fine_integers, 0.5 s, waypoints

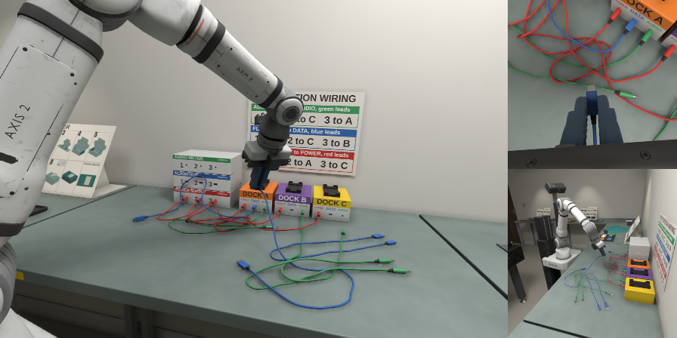R 579 -159 148, 26 36 -90, 79 -61 -1, 11. Base. Camera -42 -416 324, 90 39 -20, 40 -92 4
57937,-15878,14838,-25717,-12646,-5945,1072,0,0,0

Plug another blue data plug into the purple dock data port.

68499,-20607,9983,-28714,-6748,-6839,0,-10,0,0
